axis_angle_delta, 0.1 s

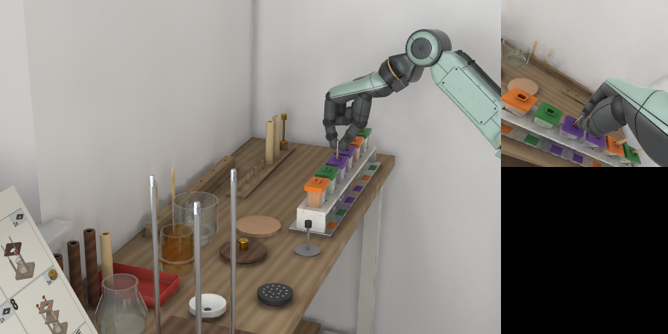R 405 266 131, 9 14 -99, 71 68 16, 0, tips 19 50 148, 22 65 149, 8 54 76, -14 52 68. Base. Camera -1054 955 681, 88 -30 -35, -32 -95 1

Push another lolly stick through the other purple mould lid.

position: 0.0 0.0 0.0; rotation: -0.69 0.73 0.03 0.2; thumb: 0.3 1.1 -0.3; index: 0.2 -1.3 -0.5; middle: 0.0 0.0 0.0; ring: 0.0 -0.1 0.1
base: 0.0 0.0 0.0
